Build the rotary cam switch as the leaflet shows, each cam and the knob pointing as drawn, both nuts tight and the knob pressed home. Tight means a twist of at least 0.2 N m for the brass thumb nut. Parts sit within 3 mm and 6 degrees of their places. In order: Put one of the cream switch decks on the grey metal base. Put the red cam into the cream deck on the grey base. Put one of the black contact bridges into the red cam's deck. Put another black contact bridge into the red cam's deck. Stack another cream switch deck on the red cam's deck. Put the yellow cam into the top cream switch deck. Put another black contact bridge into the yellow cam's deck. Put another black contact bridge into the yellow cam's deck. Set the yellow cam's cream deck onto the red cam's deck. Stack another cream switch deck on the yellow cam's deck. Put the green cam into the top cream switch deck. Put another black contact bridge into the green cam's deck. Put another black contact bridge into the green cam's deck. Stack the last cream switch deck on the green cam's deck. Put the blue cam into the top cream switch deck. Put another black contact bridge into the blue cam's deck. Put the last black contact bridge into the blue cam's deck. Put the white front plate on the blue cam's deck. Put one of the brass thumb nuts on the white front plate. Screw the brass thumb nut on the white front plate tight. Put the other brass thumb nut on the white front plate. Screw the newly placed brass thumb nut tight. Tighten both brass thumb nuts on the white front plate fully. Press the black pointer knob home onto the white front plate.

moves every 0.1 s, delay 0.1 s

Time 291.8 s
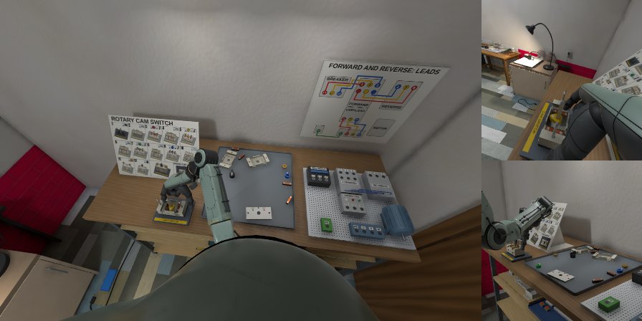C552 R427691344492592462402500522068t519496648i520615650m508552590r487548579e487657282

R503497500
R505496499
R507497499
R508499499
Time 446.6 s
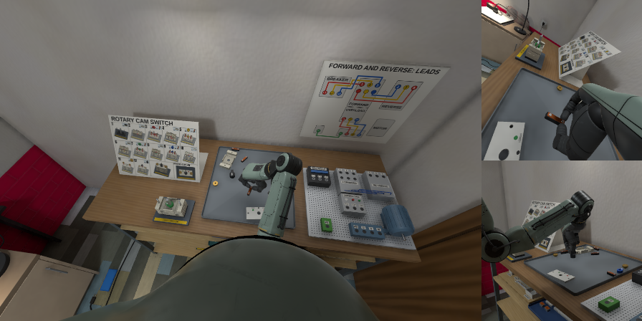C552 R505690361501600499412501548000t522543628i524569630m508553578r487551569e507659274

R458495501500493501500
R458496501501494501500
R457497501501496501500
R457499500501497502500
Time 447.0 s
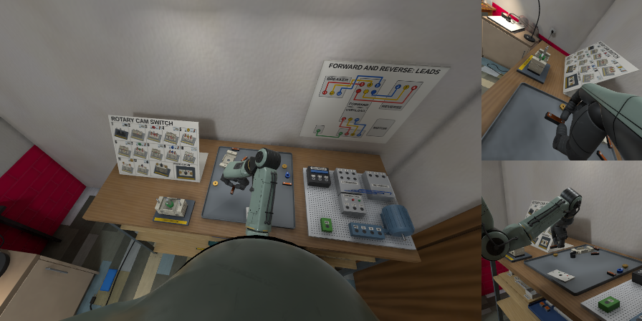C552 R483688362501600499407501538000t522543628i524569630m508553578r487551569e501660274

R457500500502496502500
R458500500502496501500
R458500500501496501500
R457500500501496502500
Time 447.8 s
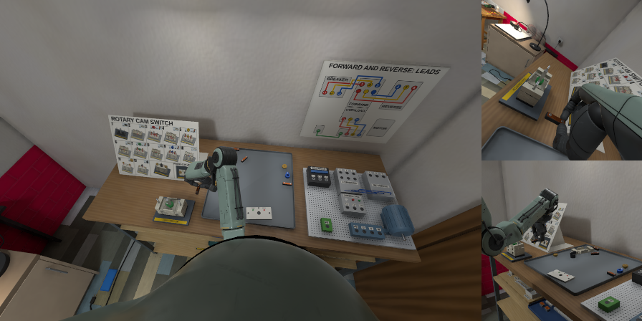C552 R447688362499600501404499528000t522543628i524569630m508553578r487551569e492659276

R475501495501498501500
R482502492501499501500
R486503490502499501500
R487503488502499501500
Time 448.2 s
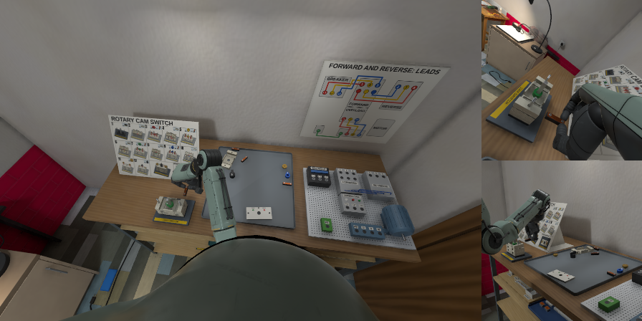C552 R436688360498600503403498524000t522543628i524569630m508553578r487551569e489659276

R488503486502499501500
R490503488
R493502492501499500500
R496501496
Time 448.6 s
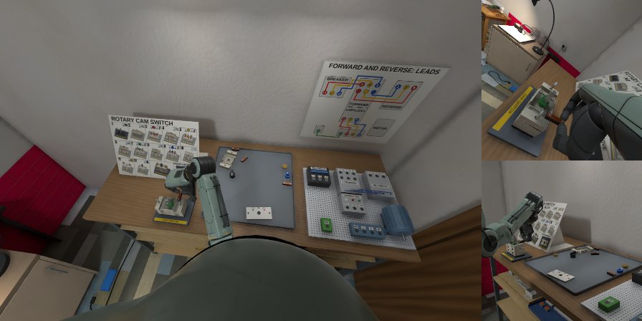C552 R430690355498600506403496523000t522543628i524569630m508553578r487551569e489660271

R499500499
hold
hold
R501501499500501500500
R501503498
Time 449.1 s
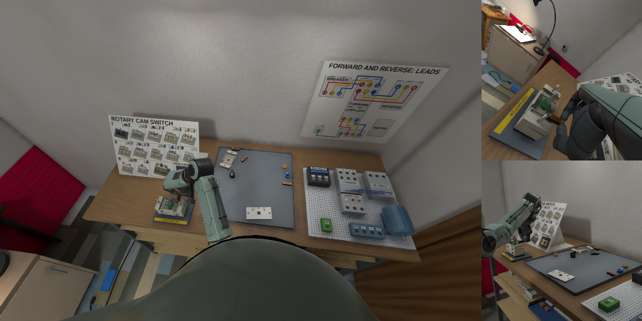C552 R429690354498600507403496522000t522543628i524569630m508553578r487551569e489661270

R501504498501501500500
R501504498
R501504498502500500500
R500503498
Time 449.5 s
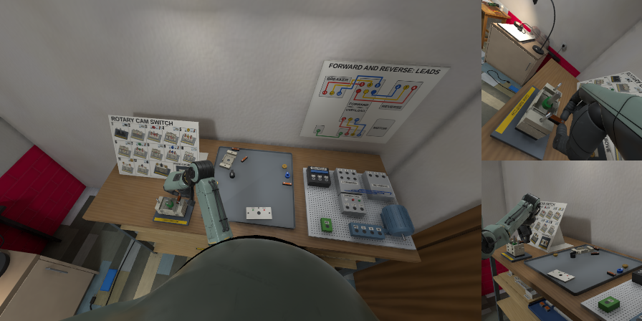C552 R429691353498600507403496524000t522543628i524569630m508553578r487551569e489661268

hold
R500500500
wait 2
R500500499500499500500
R500501499500498500500
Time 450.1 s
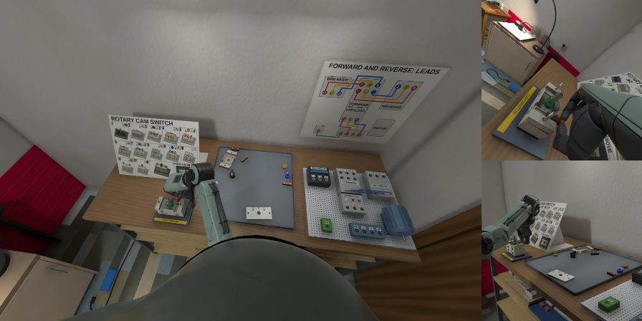C552 R430692352498600509403496523000t522543628i524569630m508553578r487551569e490661267

R500501499500498500500
R500501499
hold
R500501499
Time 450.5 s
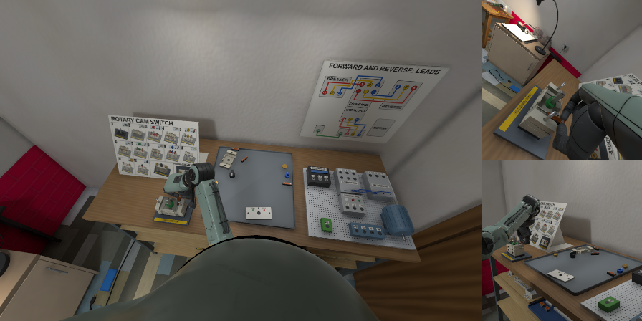C552 R429693352498600509402496521000t522543628i524569630m508553578r487551569e490661267

hold
hold
hold
Rt500501500i500498499
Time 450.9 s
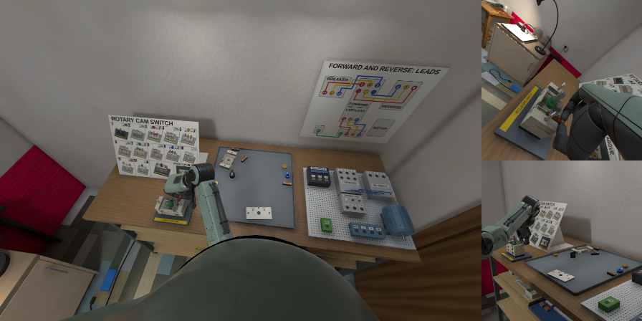C552 R429693352498600509402496521000t522543628i524569630m508553578r487551569e490662266

Rt501500500i500499500
Rt500499500i500501500
hold
Rt500499500i500502500
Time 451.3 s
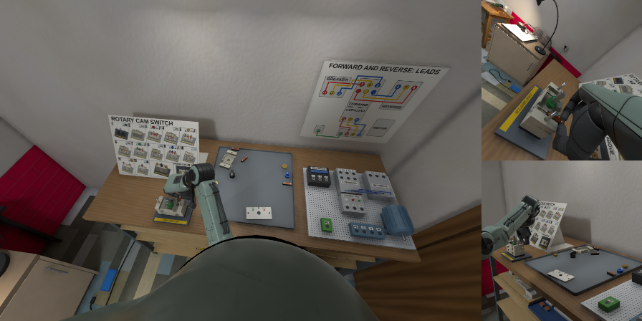C552 R429693352498600509402496521001t522542628i524570630m508553578r487551569e490662266

Rt500498500
Rt500494500i499505500m500500501r500500501
Ri499505500m500499506r500498505
Rm500500507r500498507
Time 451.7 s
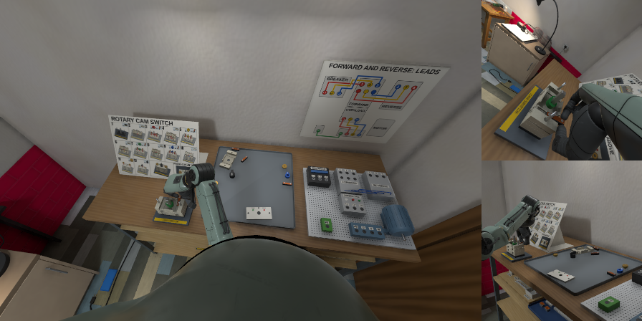C552 R429693352498600509402496521006t522538628i524574630m508553578r487551569e490662266

Ri500502500m500500507r500498507
Rm500500506r500500506
Rr500500504
Rm500500503
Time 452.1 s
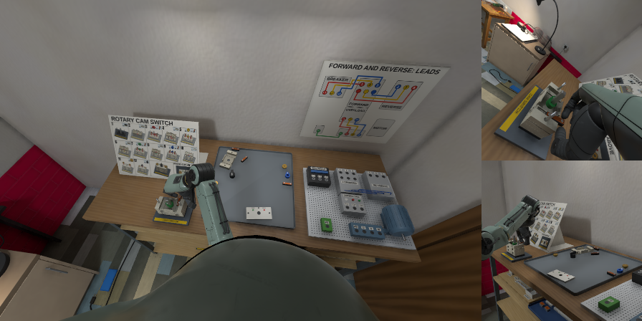C552 R429693352498600509402496521010t522536628i524577630m508552588r487548578e490662266

hold
hold
R500499501500499500500t500496500i499504500
R501498503t500498500i500502500
R501497505499499500500t500495500i499505500
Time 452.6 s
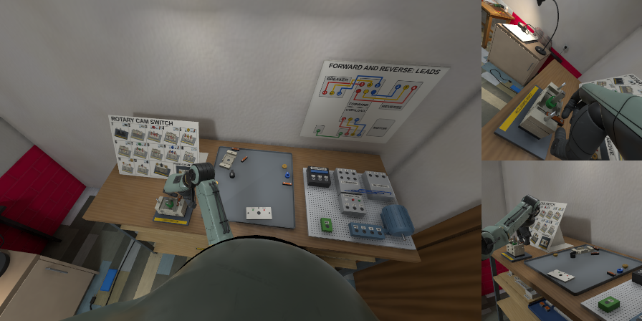C552 R429693352497600509402496520013t522534628i523579630m508553589r487548579e490661267

R501497506498498499500t500498500i500502500
R503495506498496499500t500495500i499505500
R506493505498496499500t500498500i500501500
R509493503497496499500t500495500i499504500
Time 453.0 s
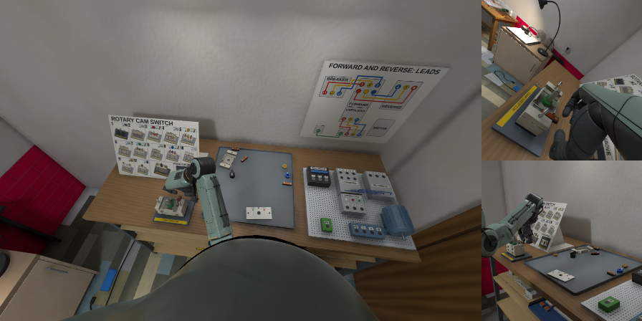C552 R431691354498600506401497516019t522530628i523583630m508553589r487548579e489660271

R512493502497495499500t500498500i500502500
R514494501497495499500t500495501i500505500
R515495499496495499500t500499501i500502500
R515497498497496499500t499496500i499504500
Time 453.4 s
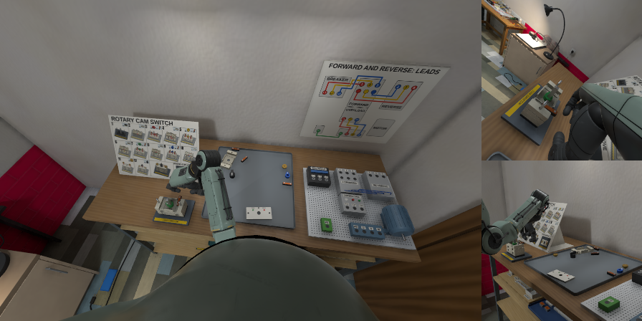C552 R436688355499600502400499509025t522526629i523587631m508553589r487548579e489659276

R513499498498497499500t497494506i498506506
R510500498498498499500t496490511i498506509
R507500499t498495510i499502503
Rt499500500i500500499
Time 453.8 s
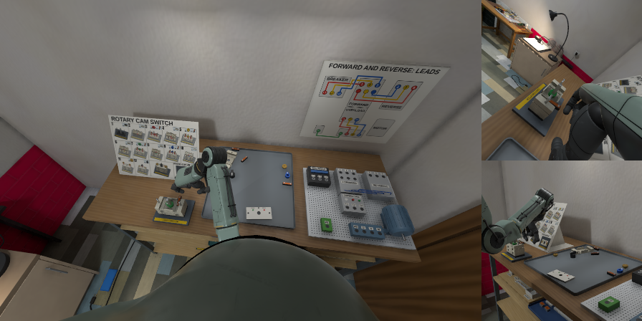C552 R441688354500600499400500505036t519518637i520594638m508553589r487548579e490658278

R501500500t500499501i499503504
Rt499495506i499508511
Rt500492511i499506512
Rt501492508i500509508
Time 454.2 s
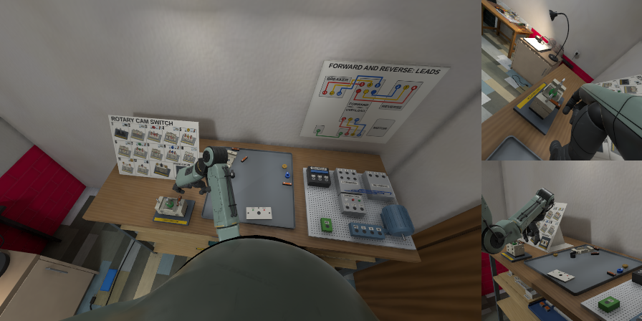C552 R442688354500600499400500505043t518514642i519599645m508553589r487548579e490658278

R500500500500499500500t499494504
Rt501495501
Rt501497501
Rt502498500
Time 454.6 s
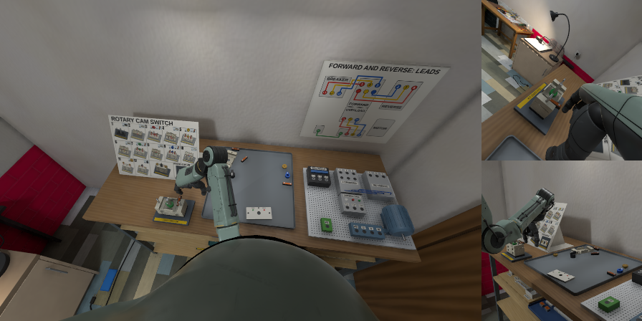C552 R442688354500600499400500504054t519507648i519606650m508553589r487548579e490658278

Rt500499500
hold
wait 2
R501500498500501500500
R501500496
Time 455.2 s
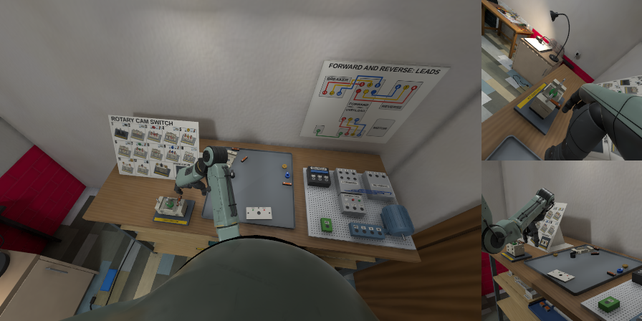C552 R442688354500600499400500504055t519505649i519606650m508553589r487548579e490658278

R500500495
R499500495
R499500496
R500499495
